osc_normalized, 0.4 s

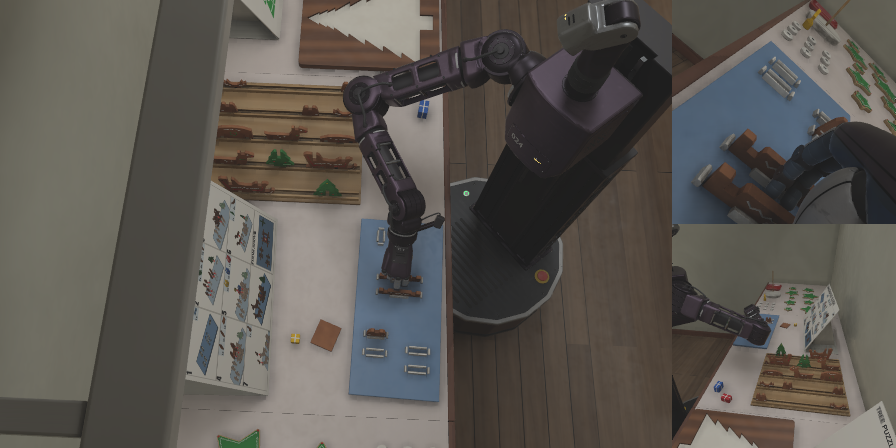R 451 10 38, 3 3 -100, 70 71 4, 16, tips 12 25 105, 20 53 105, 5 54 105, -8 34 50, -18 34 46. Base. Camera 843 269 1485, -23 -29 -93, -80 60 0

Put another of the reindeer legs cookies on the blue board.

[-0.003, -0.010, 0.107, 0.000, 0.000, 0.000, 0.53, 0.000, 0.000, 0.000, 0.000, -0.007, 0.005, 0.000, 0.000, 0.000, -0.006, 0.003, 0.021, 0.000, 0.001, 0.007, 0.000, 0.000, 0.000]
